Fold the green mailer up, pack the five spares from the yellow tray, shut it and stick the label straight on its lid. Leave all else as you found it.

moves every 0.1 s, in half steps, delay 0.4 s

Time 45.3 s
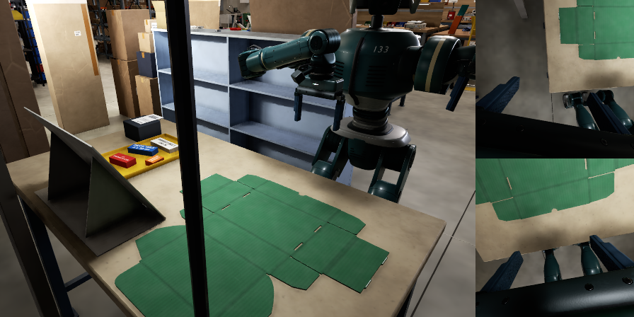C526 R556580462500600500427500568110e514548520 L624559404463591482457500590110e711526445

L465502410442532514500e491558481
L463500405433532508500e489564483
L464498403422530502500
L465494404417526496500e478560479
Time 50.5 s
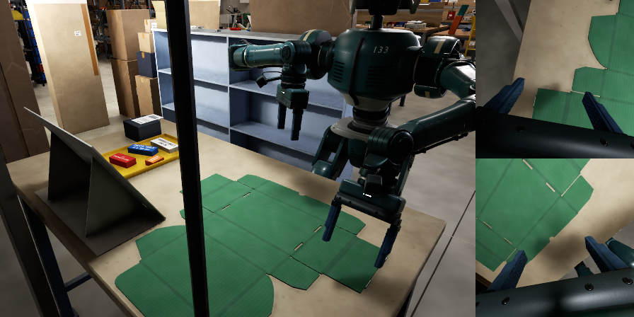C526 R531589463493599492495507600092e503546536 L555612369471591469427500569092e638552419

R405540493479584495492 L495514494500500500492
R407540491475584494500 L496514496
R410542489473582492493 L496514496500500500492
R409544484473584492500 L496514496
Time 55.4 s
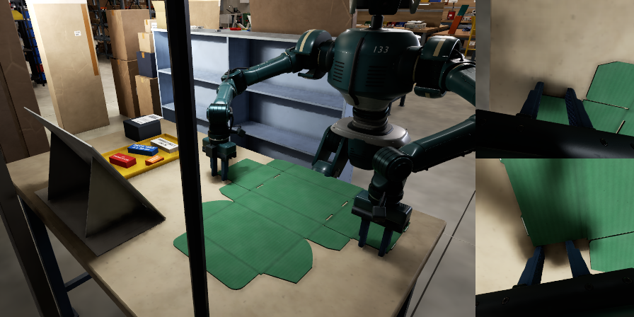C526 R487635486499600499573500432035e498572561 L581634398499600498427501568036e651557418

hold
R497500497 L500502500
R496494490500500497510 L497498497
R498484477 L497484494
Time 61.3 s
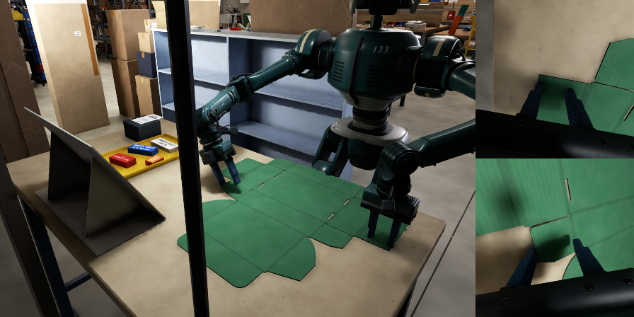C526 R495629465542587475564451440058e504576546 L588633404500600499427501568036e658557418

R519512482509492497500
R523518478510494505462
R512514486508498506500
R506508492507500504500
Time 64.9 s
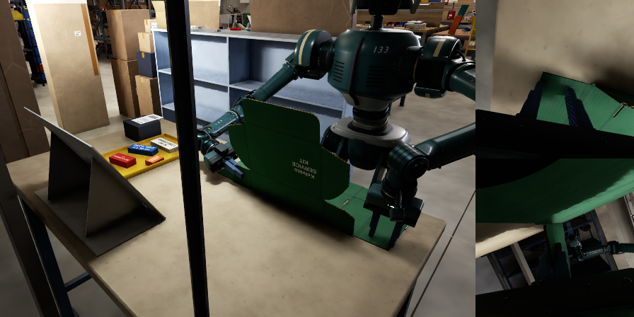C526 R506624469571526434570490571002e512598564 L588630404497598521415487550036e658558418

L482472498572434504500
L477478502572434504500
L473484506569436504495
L467496515561442503500e534538510
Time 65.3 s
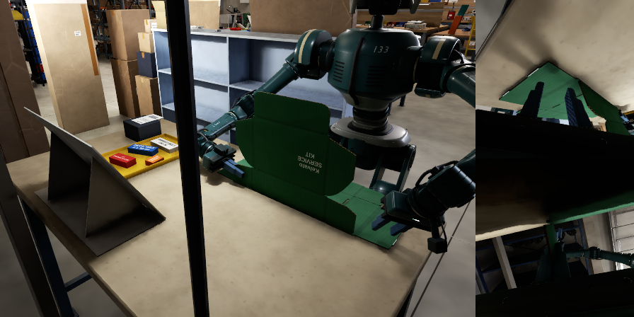C526 R506624470574524438565499576002e512597561 L586621403475575561404473494030e654563419

L461506523555450503500e539534513
L458512531538466503500
L455516537518482502500
L455516537506494500500
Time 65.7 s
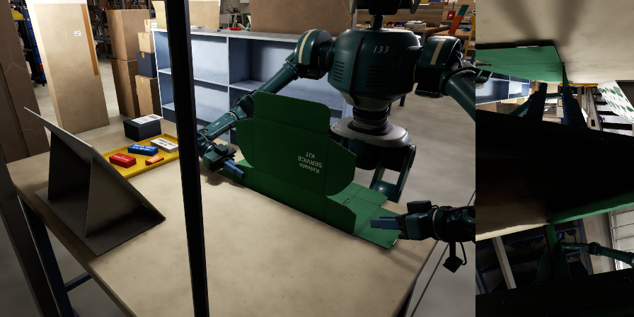C526 R506624470574525438565499576002e512597561 L579618405437536569424491436025e657572421

L458518537
L467514529
L477512522500500500492
L487508512
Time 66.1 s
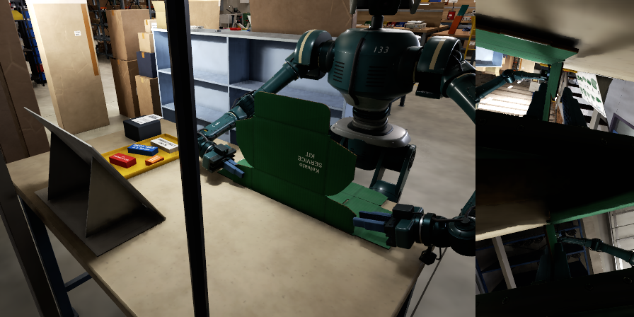C526 R506624470574525438565499576002e512597561 L570621412429526565432500426025e660577423

hold
hold
L499502499500500500489
hold
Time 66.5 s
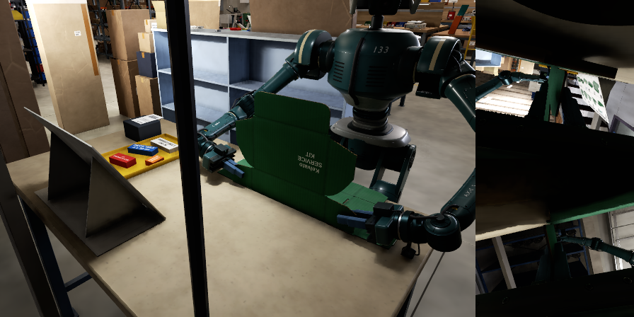C526 R506624470574524438565499576002e512597561 L565623417429526565432501426017e658579424

hold
hold
L500500500500500500495
hold
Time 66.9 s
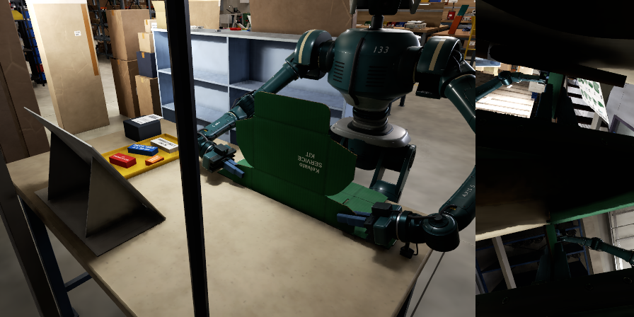C526 R506624470574525438564499576002e512597561 L565623417429526565432501426003e658579424

hold
hold
hold
hold
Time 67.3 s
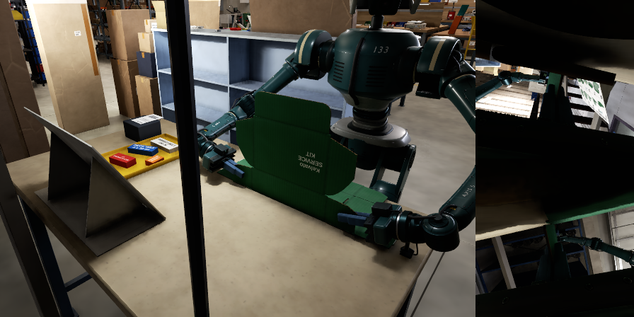C526 R506624470574524438564499576002e512597561 L565623417429526565432501426002e658579424

R499508499494494511500 L499502501491510505500
R501508499487484521500 L499504501480522513500
R504508502478470535500 L498506504465536522500
R507508502470458547500 L500506508451548527500
R511508503468452557500 L500504511440552526500
R513508502471452563500 L498504513434550523500
R514508503477454566500 L498502516433546516500
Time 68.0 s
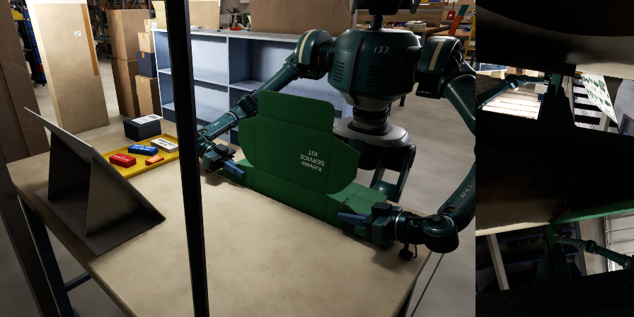C526 R507624470579527445553516583002e511595557 L565623417437528572423484439002e652579424

R514508500482458566500 L497502514432542512500
R516508499488464566500 L498504516435538506500e518450484
R516508499494468563500 L497504517436534502500
R517508498497472564500 L498506518438530498500
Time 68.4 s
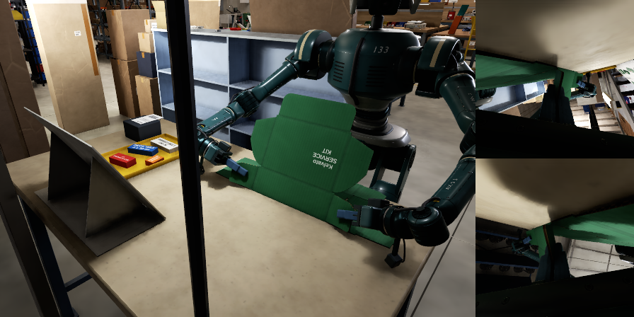C526 R509623471579551465506550586002e508589552 L566623420458552575414450487002e647573422

R517508498499474564500 L498508518436528497500
R517510498498482559500 L498512518441522498500
R517510501495486556500 L499514517443516501500
R516512502490492548500 L504518516450512505500
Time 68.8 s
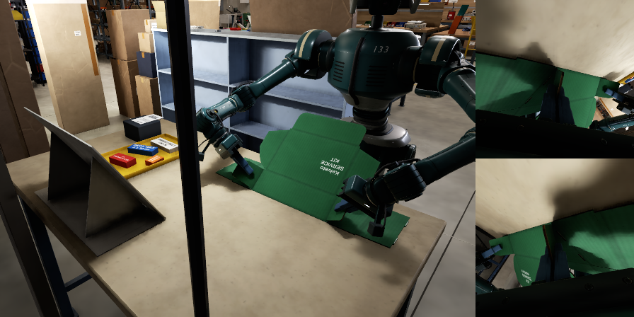C526 R512623472558578478464549579002e505584555 L566622423472579555418451529002e650562419

R511514500485496542500 L504520513457508510500
R508514500485498531500e502514526 L507522513470506512500
R507516499488496519500 L505522509481506509500
R504516499
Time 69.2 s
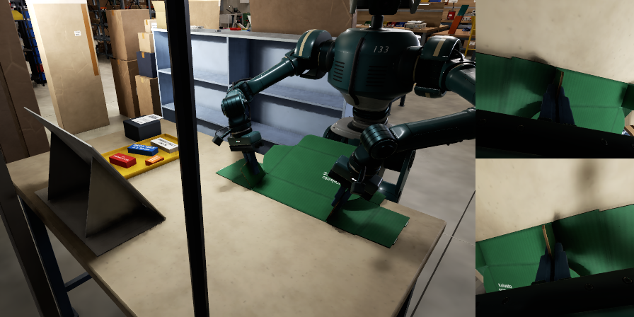C526 R516624472519596482434526570003e503582557 L566622427479596517424474559003e651555418

hold
R504516499
hold
hold
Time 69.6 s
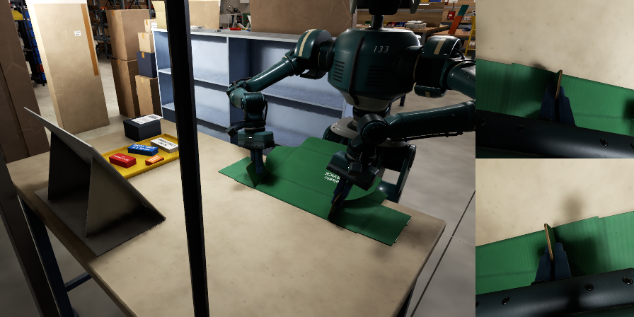C526 R517624473506597476431521569002e503583559 L566623428475597503425479563002e653554417

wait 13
R504516499496496501500 L504520504500506503500
R501514499499498496500 L504520502504504502500
R496510496504500477500 L502516496521502496500
R492506494508502459500 L502512490541498494500
R486506494509508442500 L500512486558494495500
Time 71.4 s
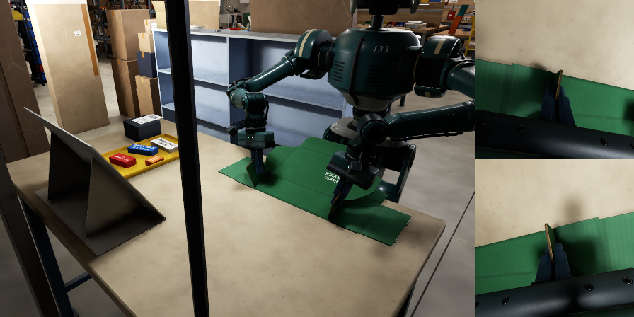C526 R517624473506597476431521569002e503583559 L566623428475597504425478562002e653554417

R485504495508512432500 L501510483567488498500
R485506495505520429500 L501510483569482501500
R486506494504526431500 L500510486568476502500
R487506495502530432500 L499508487568468502500
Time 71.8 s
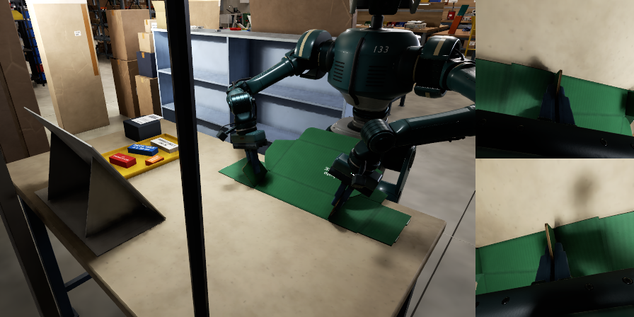C526 R514623472532593480444536575002e504583557 L566622425476593530421464549003e652557418

R489504494505532435500 L498506489566466501500
R492504494509536437500 L497502491564464498500
R493502496513538438500 L497502491562460494500
R493502496519540438500 L497502491561458486500
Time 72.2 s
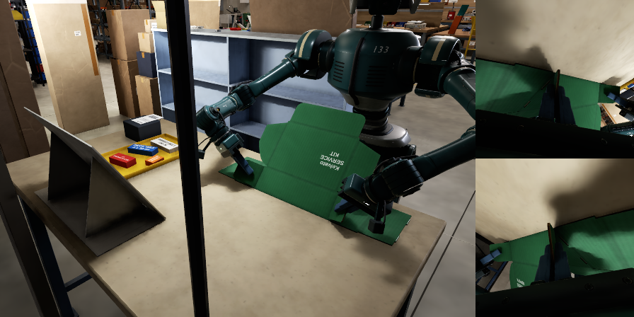C526 R510624471570564470492550586004e506586554 L566623420464564567413451500004e649567420

R495502494526538443514 L495500491559460481507
R493500493529534449506 L495498491553466478500
R493498493528530454517 L495498491546470476516e504510504
R497498494521520470500 L497500494530480483500e506502500
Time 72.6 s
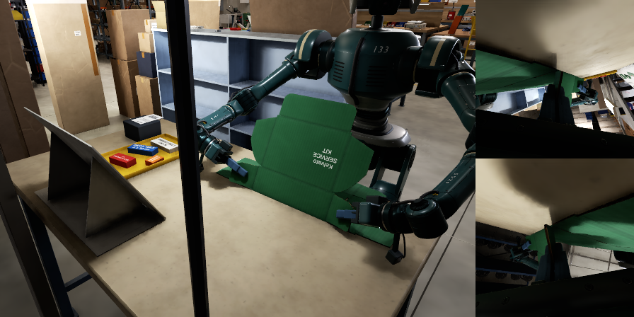C526 R507624470579540454534534588002e509591555 L565624418447540574416467458002e649576423

R497498497510510485524 L499500496516490491519
R499500499503504494500
R499500499
hold
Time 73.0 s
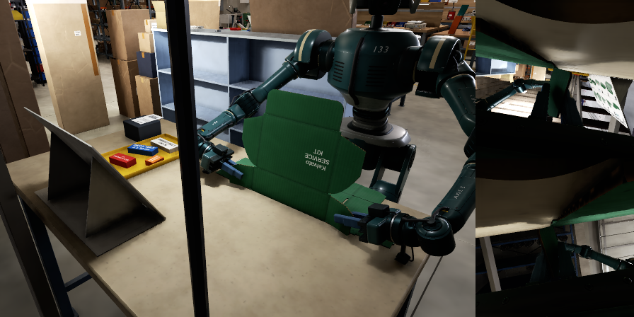C526 R506624469577527443559501581021e511594557 L564623417436526572425498434022e650579424

R500500500500500500514 L500500500500500500514
R497500500 L500500497
R496500498500500500513 L499500496500500500512
R496498498 L497498494
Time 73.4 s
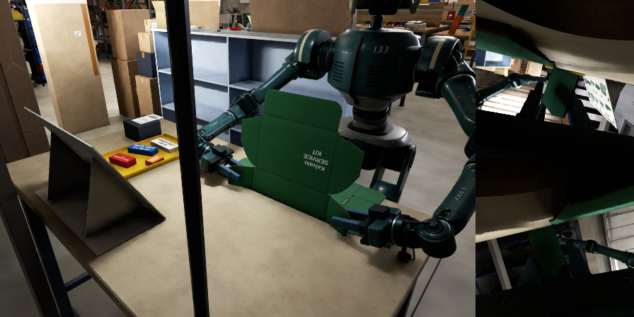C526 R505624469577526442561498579041e511594557 L564623416435526572426501433041e650579424

R496498498 L499498496
R496498498 L499500496
hold
hold
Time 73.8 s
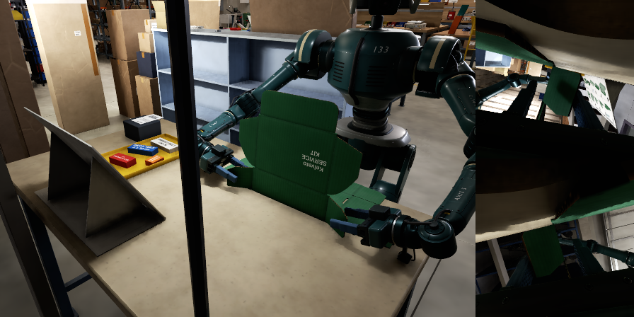C526 R505624469577526442561498579058e511594556 L564623415435525572426501433058e649579424

hold
hold
R487496509 L512496486
R472492523 L526490475
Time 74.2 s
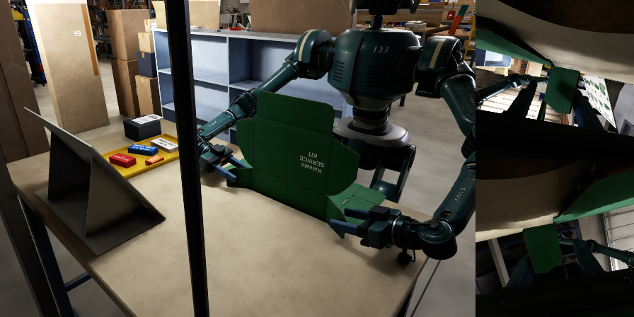C526 R504623468577526442561498579058e510593555 L563623415435525572426501433058e648579424

R459484544498500504500 L546482465497500500500
R457480559498498510508 L563478465490502501500
R477482563495494524500 L565480491477504502500
R505488558492492535500 L559484522467506503500
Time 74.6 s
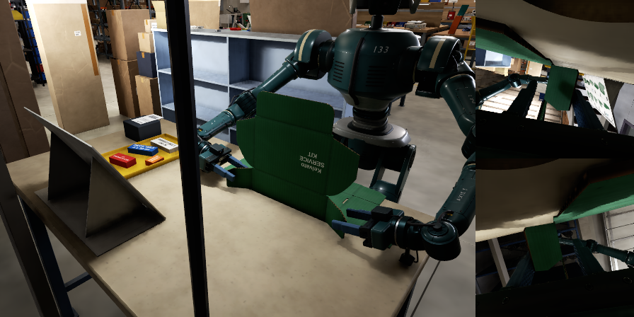C526 R501622471577526442561498579058e509592556 L566622412435526571426501432058e649578423

R522492553492490544508 L554486540460508504497
R532494552491486552500 L548490557452514504507
R541494549491480558500e503486585 L540492569446518504500
R548496543491474563508 L533494582440522504490
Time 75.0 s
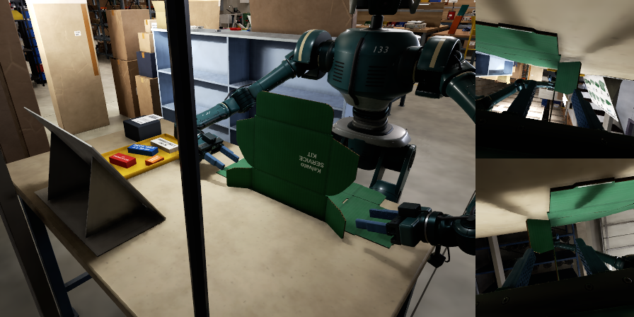C526 R497619485573539443556514582071e506590570 L581617411437538567424487436058e665572422

R561498530492466573500 L522496600432530501500
R569502509496458578508 L511500614428536496485
R569506477500452576500 L502502619429542495500
R562510450506450571508 L496504619434546491490e460486480
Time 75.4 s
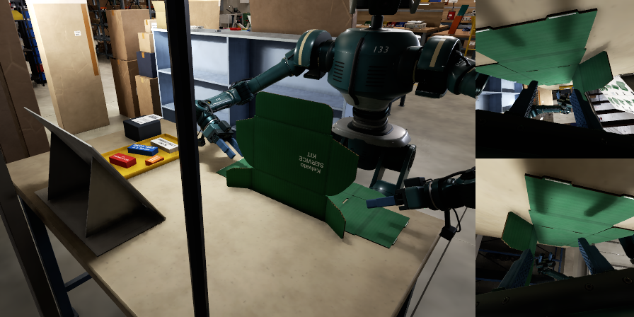C526 R507618495557566451528540587082e506587589 L589616427444563554417462459047e686562425

R556510434512446568500 L495504620437548485500
R548512431516446564506 L495504614441548481490
R539518433521448557500 L494508607447548478500
R529528437523454547500 L491514599451546477492
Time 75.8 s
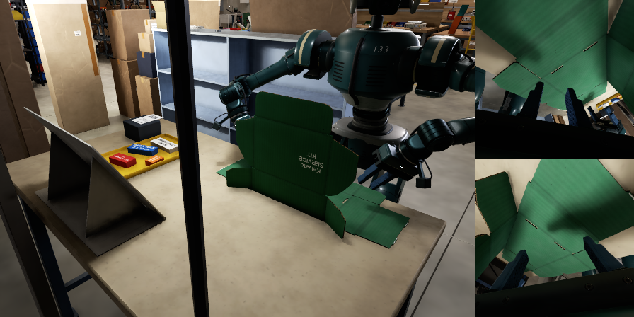C526 R520619490531589466478542588098e504585583 L590617450459586532410456504027e686557424

R515542442519464535500 L486530596460542477500
R502550452512476522500 L480542590470534479491e315524542
R494546470504490510500 L482544569482520487500e370522545
R495538486500498503500 L487534545492510494500e430522533
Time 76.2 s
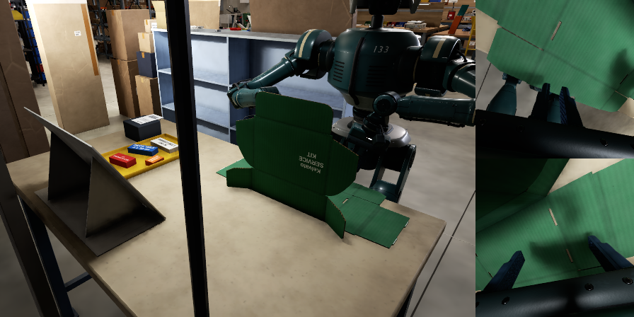C526 R529623476499599486433510573104e505584553 L589619473480598503415481550009e652559418

R497530497 L495518521
R500524503 L498506507
R500526506
R500526506
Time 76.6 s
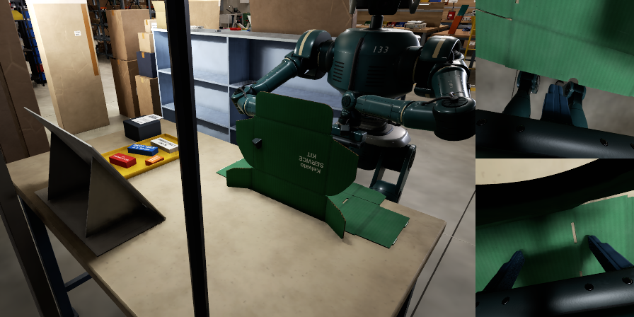C526 R528633468489599490425498566104e509585544 L585628488490599489425500566000e623564426

R500528506
hold
hold
hold
hold
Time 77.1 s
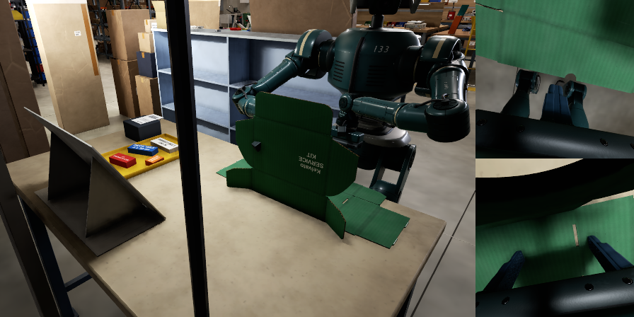C526 R528634468490599489424500566104e509585545 L585628488490599490425499566000e623565427

L496500498
hold
L497500497
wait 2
L499502499
L499510499
L499520499
L497534497496500501500
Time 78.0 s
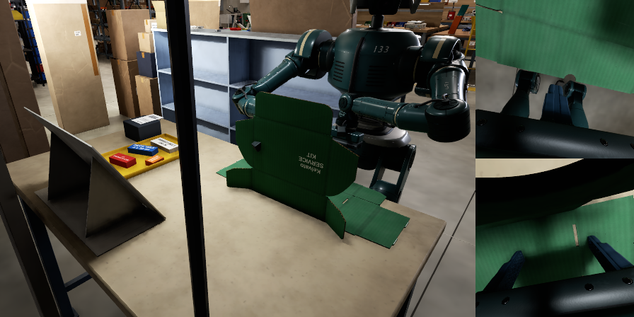C526 R528634468490599489424500566104e509585545 L585628488490599490425499566000e623565426

L497546494490500507500
L495542491487500512500
L492526488485500514500
L488506487487500509500
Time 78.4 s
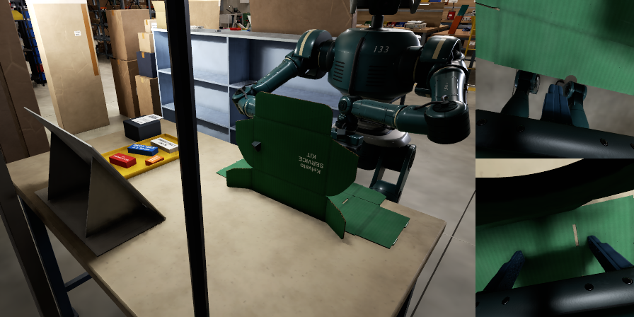C526 R528634468490599489424500566104e509585545 L585632488490599488425500566000e622567427

L486486485491500505500
L488466481494500505500
L485450478494500505500
L481442468
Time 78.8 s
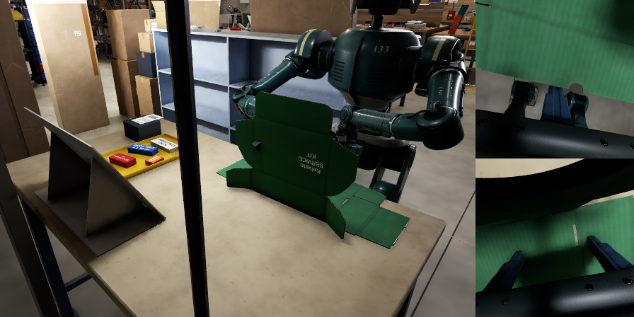C526 R528634468490599489424500566104e509585545 L583638486481596478425500566000e620571429

L479444463497498503500
L477450453
L481458444499500501500
L481466436499500501500
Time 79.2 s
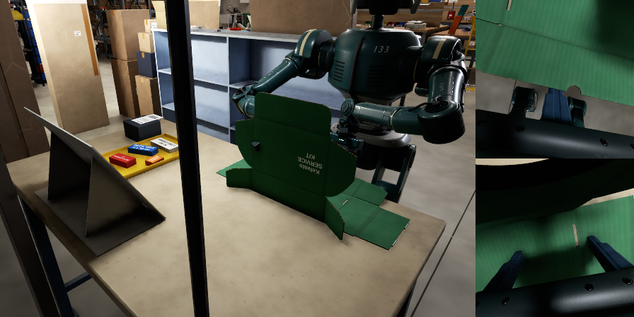C526 R528633468489599488425500567104e509585545 L582629483479595475425500566000e621564427

L481478433
L478490433
L474502434
L472518444
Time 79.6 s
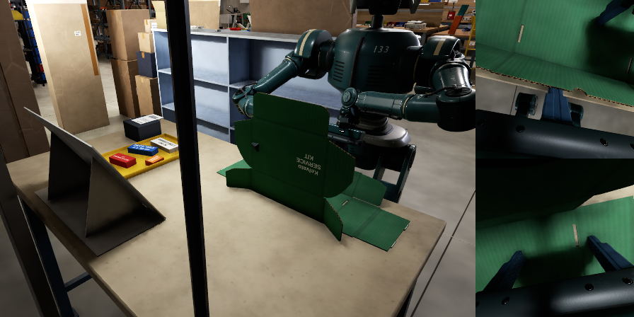C526 R528634468489599489426500567104e509585545 L578619472478594475425500566000e628556422

L473530454
L478536468
L485538478
L489536486
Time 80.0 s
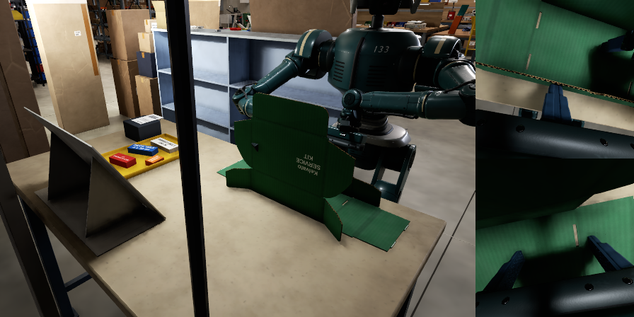C526 R528634468489599488426500567104e509585545 L573621459478594475425500566000e636554420

L493536490
L493540490
L493544490
L495542491
